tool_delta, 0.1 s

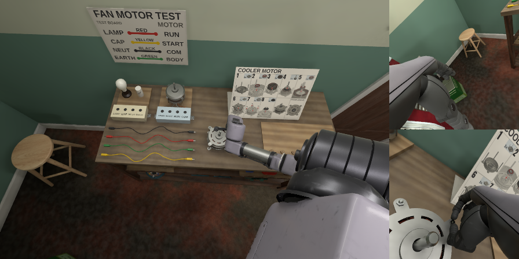R 185 881 419, 0 100 0, 25 0 97, 0, tips 15 35 109, 22 57 110, 5 44 74, -11 40 66, -27 38 60. L -314 755 -351, 0 100 0, 91 0 -42, 96, tips 15 12 123, 26 -105 124, 5 -106 125, -16 -106 122, -40 -102 103. Base. Head -57 65. Camera 953, 0 91 42, 100 0 0

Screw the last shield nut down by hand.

R500501500500500500501t500497500i499495500m500500500r500500500l500500499 L500500500t500500500i500500500m500500500 B500500500
